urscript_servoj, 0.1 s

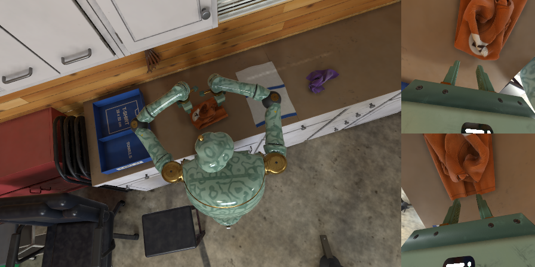R joints 109 12 -83 84 139 -122 6, 512 -14 113, 1 0 -100, 94 34 1, 38. L joints 105 38 -75 106 149 -136 52, 480 170 129, 0 1 -100, -92 -38 0, 39. Torso joints 251. Base. Camera -69 7 1246, 32 8 -94, -7 -99 -11
servoj([1.9041, 0.2106, -1.4505, 1.4728, 2.4184, -2.1380, 0.0961]) # right
rq_move(168) # right
servoj([1.8380, 0.6709, -1.3030, 1.8465, 2.5943, -2.3733, 0.9143]) # left
rq_move(164) # left
set_torso([0.251])
set_base([0.000, 0.000, 0.0000])

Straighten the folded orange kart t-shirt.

servoj([1.9025, 0.2050, -1.4495, 1.4702, 2.4133, -2.1342, 0.0958]) # right
servoj([1.8302, 0.6770, -1.2938, 1.8482, 2.5952, -2.3849, 0.8768]) # left
set_base([0.000, 0.000, -0.0001])
